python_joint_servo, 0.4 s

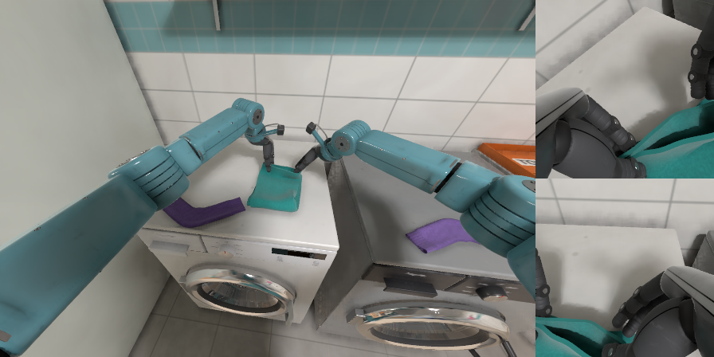R joints 96 18 -86 64 74 -52 79, 697 -19 56, -6 62 -78, 94 -23 -25, 19, tips 15 30 124, 21 64 125, 4 64 125. L joints 93 6 -64 38 61 -73 30, 706 84 45, -24 -16 -96, -97 5 24, 3, tips 15 -34 126, 22 -51 126, 3 -52 125. Torso joints 215. Base. Head 9 40. Camera 192 13 428, 76 11 -65, 15 -99 0
right.servo_j([1.673, 0.310, -1.492, 1.112, 1.296, -0.900, 1.380])
right.gripper.move(0.019)
right.move_thumb(0.015, 0.030, 0.124)
right.move_index(0.021, 0.064, 0.125)
right.move_middle(0.004, 0.064, 0.125)
left.servo_j([1.625, 0.100, -1.110, 0.667, 1.072, -1.278, 0.529])
left.gripper.move(0.003)
left.move_thumb(0.015, -0.034, 0.126)
left.move_index(0.022, -0.051, 0.126)
left.move_middle(0.003, -0.052, 0.125)
torso.move(0.215)
base.move(0.000, 0.000, 0.000)
head.move(0.149, 0.701)

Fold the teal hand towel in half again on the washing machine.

right.servo_j([1.686, 0.309, -1.475, 1.081, 1.324, -0.917, 1.336])
right.move_middle(0.004, 0.065, 0.125)
left.servo_j([1.625, 0.099, -1.109, 0.665, 1.073, -1.279, 0.528])
left.gripper.move(0.000)
left.move_thumb(0.017, -0.058, 0.117)
left.move_index(0.020, -0.039, 0.120)
left.move_middle(0.004, -0.044, 0.122)
head.move(0.148, 0.701)
